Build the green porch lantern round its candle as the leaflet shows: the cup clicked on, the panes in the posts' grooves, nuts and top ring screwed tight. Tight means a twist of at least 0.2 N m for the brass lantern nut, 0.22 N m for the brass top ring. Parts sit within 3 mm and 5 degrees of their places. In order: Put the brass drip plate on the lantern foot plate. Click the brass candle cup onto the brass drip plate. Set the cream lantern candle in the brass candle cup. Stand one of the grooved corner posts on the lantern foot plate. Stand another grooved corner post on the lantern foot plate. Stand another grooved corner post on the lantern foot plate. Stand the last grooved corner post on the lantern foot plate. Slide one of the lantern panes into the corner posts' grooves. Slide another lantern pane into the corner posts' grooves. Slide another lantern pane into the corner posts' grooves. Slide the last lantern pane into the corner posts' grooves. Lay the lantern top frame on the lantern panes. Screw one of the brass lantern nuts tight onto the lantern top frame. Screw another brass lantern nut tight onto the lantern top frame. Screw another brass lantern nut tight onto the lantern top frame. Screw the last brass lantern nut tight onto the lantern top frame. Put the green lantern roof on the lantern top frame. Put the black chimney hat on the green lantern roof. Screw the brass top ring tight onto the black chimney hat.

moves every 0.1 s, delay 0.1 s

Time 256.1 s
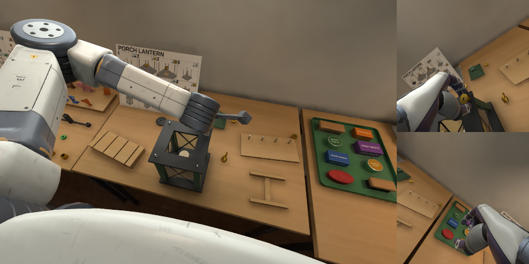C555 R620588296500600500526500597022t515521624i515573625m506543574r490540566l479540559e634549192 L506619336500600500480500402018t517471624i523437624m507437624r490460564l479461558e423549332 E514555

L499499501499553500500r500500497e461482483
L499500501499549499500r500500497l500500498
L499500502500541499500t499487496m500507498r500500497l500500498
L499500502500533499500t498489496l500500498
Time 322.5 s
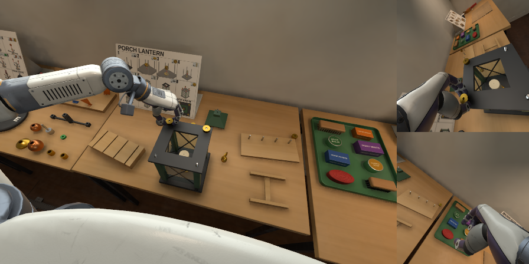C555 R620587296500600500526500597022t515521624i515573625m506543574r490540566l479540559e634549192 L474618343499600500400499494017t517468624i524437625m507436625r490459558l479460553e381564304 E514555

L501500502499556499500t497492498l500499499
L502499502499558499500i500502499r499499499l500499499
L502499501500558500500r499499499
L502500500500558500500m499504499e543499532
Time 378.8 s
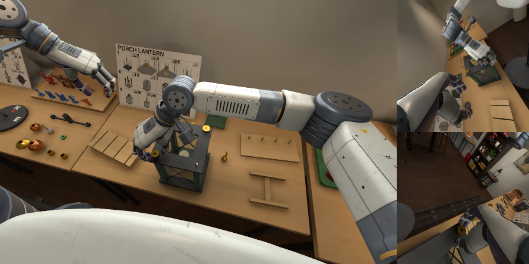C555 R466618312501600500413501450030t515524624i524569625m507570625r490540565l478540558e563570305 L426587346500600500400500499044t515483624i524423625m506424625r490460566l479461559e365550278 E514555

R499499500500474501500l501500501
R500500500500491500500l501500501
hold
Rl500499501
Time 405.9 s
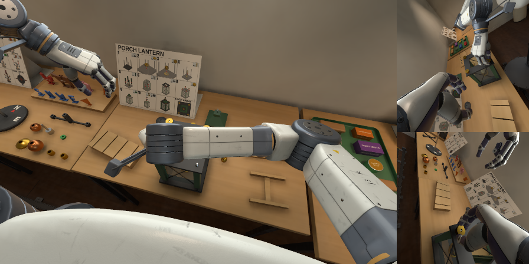C555 R466618311500600500449500586015t513532624i524563625m505562624r490540559l479540554e562586300 L426587346500600500400500499044t515483624i524423625m506424625r490460566l479461559e365550278 E514555

R499499501500520500500t506527489m500489495l500501498
R499499501500520500500t506526490i497487496m500490496e482495502
R499500501500519500500t506525490i497488496r500501499l500501499e483488505
R499499501501519500500t506524491l500501499
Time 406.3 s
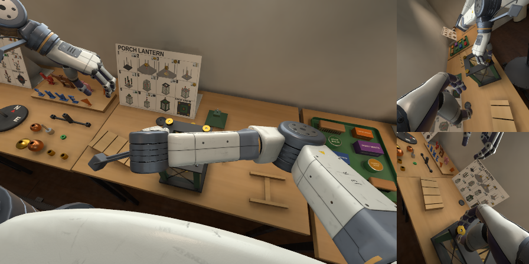C555 R466618311500600500478500598016t513532624i524563625m505562624r490541557l478541552e553586300 L426587346500600500400500499044t515483624i524423625m506424625r490460566l479461559e365550278 E514555

R499499501500520500500i498488496m501491497r500502499e480498500
R499500502500519500500t504518494i498491497m501493497e482497500
R499499502500512500500t501506498i499497499m500498499r500499500
Rt500499500i500501500m499501500l500500501
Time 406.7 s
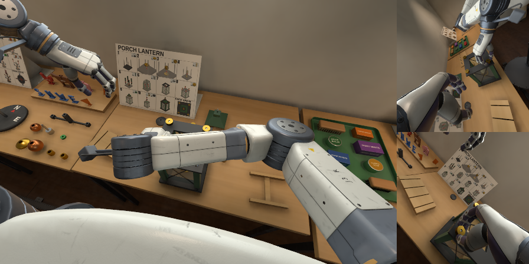C555 R466618311500600500502500600017t513531624i524563625m506562624r490542556l478542551e547585300 L426587346500600500400500499044t515483624i524423625m506424625r490460566l479461559e365550279 E514555

Rt501498500i500504500m499503500
Rt502496500i500506500m500505500
R500500500t503493500i500508500m500509500r500498502l500499501
Rt503493500i500505500m501506501r500499506l501497503
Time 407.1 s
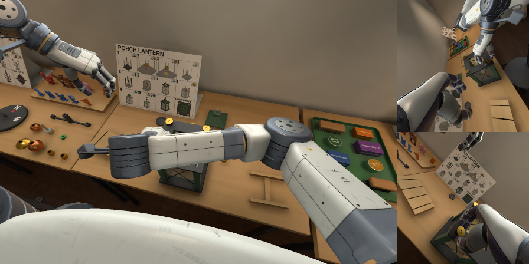C555 R466618312500600500502500600025t513527624i524568625m505566624r490541557l478542552e546585300 L426587346500600500400500499044t515483624i524423625m506424625r490460566l479461559e365550278 E514555

Rt501496500l501499503
R500501500500497499500t500499500r500500504l501499505
R500501500500477499500r500500502
R501500500500456500500t500501500r500500502l500499504e543485508
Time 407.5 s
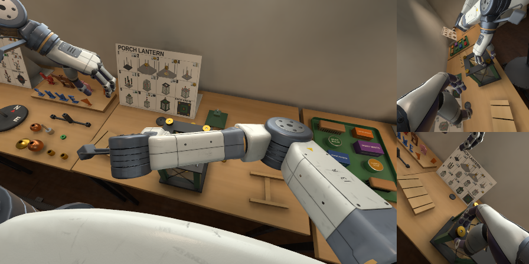C555 R466618311501600500497500600035t515521624i524572625m506571625r490540562l479540556e547584300 L426587346500600500400500499044t515483624i524423625m506424625r490460566l479461559e365550278 E514555

R503500500499445500500r500500502
R503499500499446501500r500500502
R501498500500465501500
R500499500500485501500r500501501
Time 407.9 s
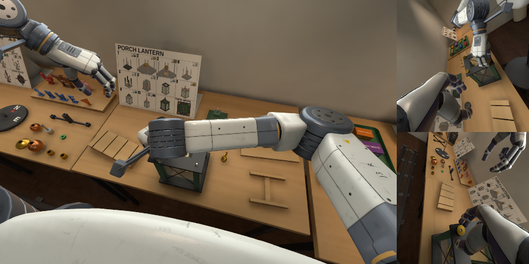C555 R466618311501600500433501574034t515522624i524572625m506571625r490540565l478539559e564578302 L426587346500600500400500499044t515483624i524423625m506424625r490460566l479461559e365550278 E514555

hold
Rt500505500i500495500m500494500
Rt500511500i500489500m500489500
Rt500508501i500492501m500495500
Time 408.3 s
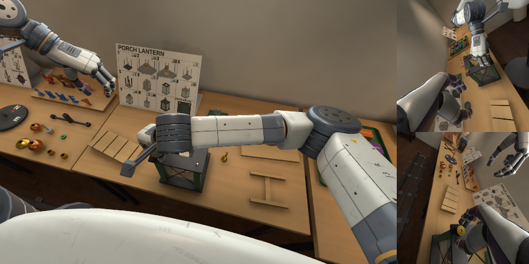C555 R467618311500600500428500569029t515525624i524569625m506568626r490540566l478539559e567578302 L426587346500600500400500499044t515483624i524423625m506424625r490460566l479461559e365550278 E514555

Rt501508498i499497499m500496498
Rt502517494i498492497m500492496r500500497l501500498
R500500500t503528488i498486494m499487494
R500499500500501500500t503529487i498485494m499487494l501501497
R499499500500508500500t503527489i498485495m500488495r500500497
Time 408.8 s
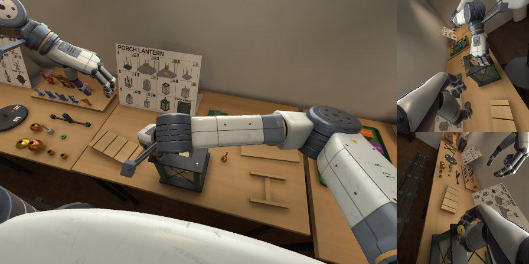C555 R467618311500600500428500570017t515531623i523565625m506562624r491540563l479539558e567578302 L426587346500600500400500499044t515483624i524423625m506424625r490460566l479461559e365550278 E514555

R499499500500515500500t503525491i498486496m500489496l500500498
R498499500501518500500t503526489i498485495r499500497l500500498e486502501
R498499500501519500500t505529487i498484494m499487494r499500497l500500498
R498500500500520500500t505525490i498487496m500489495l500501498
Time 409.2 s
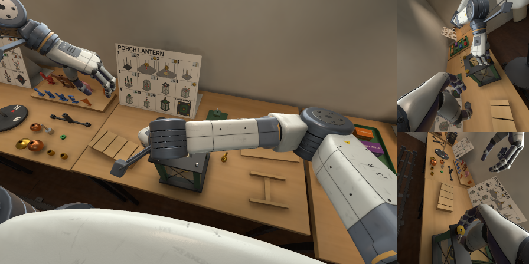C555 R466618311500600500444500583015t512532623i524563625m505561624r490540560l479540555e562579302 L426587346500600500400500499044t515483624i524423625m506424625r490460566l479461559e365550278 E514555

R498500500500520500500t507526490m500488495r500501497l500501498
R499499500500519500500t508525490m500489495l500501498
R499499500500519500500i497489496l500501498
R499500501500519500500t509523492m500490496r500501499e482502499
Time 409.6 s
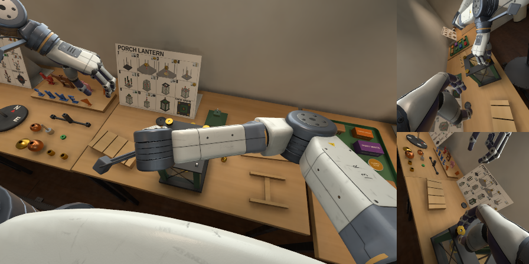C555 R466618311500600500468500595015t511532623i524563625m506562625r490541557l478541552e555582302 L426587346500600500400500499044t515483624i524423625m506424625r490460566l479461559e365550278 E514555

R499500501500520500500t509522492i498490496
R499500501500520500500m500491496r500502499
R499500501500519500500t507516495i499493498m500493497r500501499
R498499501500512500500t502506499i499498500m500497499r500499500
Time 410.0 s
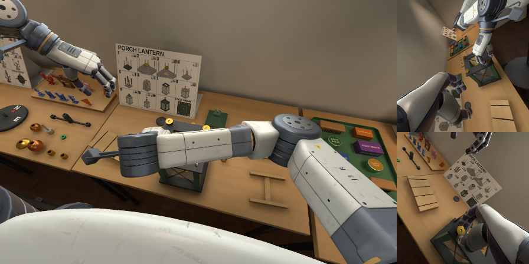C555 R466618311500600500495500600015t511531623i524562625m506562625r490542556l478542551e548584301 L426587346500600500400500499044t515483624i524423625m506424625r490460566l479461559e365550278 E514555

Rt500499500i499501500m500501500
Rt501497500i500504500m500503500
Rt502496500i500506500m500505500
Rt504492500i500508500m500509500r500498503l500498504
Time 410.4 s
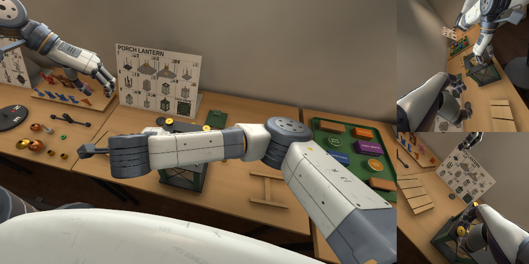C555 R466618311500600500502500600020t510528624i523564625m506563625r490541556l478542551e546584300 L426587346500600500400500499044t515483624i524423625m506424625r490460566l479461559e365550278 E514555

R500501500t505493500i500505500m500506500r500499506l500499503
Rt503496500l501498504
R501501500500496499500t502500500r500500503l501499504
R501500500500477499500r500500502l501499504
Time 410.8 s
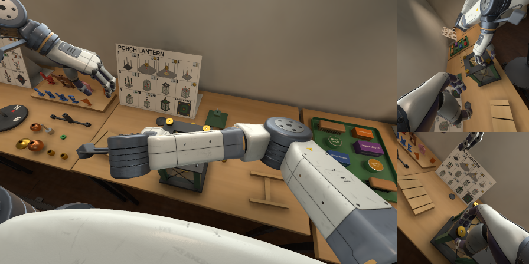C555 R466618311500600500502500600034t515521624i524571625m506571625r490540562l478540555e547584300 L426587346500600500400500499044t515483624i524423625m506424625r490460566l479461559e365550278 E514555

R501500500500456500500i500501501r500500502l500500503e542486507
R502500501500445500500r500500502
R503499500500445501500r500500502l500500501
R501498500500465501500r500500502
